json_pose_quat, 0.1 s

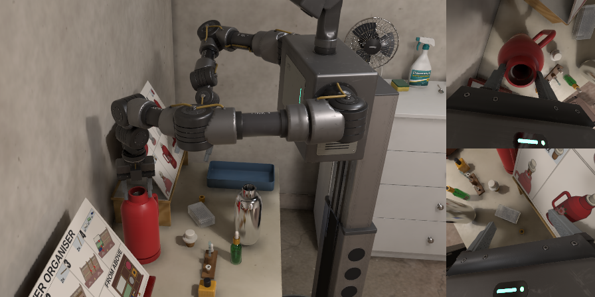R 429 -194 1066, 33 47 -82, 82 -57 0, 110. L 614 67 1090, 0 0 -100, -100 -8 0, 61. Base. Camera 525 1297 1955, -12 -86 -50, -99 13 1
{"right": {"position": [0.429, -0.194, 1.066], "rotation": [0.138, -0.846, -0.440, -0.266], "gripper": 0.110}, "left": {"position": [0.614, 0.067, 1.090], "rotation": [0.002, -0.733, 0.680, 0.001], "gripper": 0.061}, "base": [0.000, 0.000, 0.000]}

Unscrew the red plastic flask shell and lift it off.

{"right": {"position": [0.430, -0.194, 1.066], "rotation": [0.138, -0.847, -0.440, -0.266]}, "left": {"position": [0.615, 0.066, 1.086], "rotation": [0.001, -0.856, 0.516, -0.003], "gripper": 0.051}}
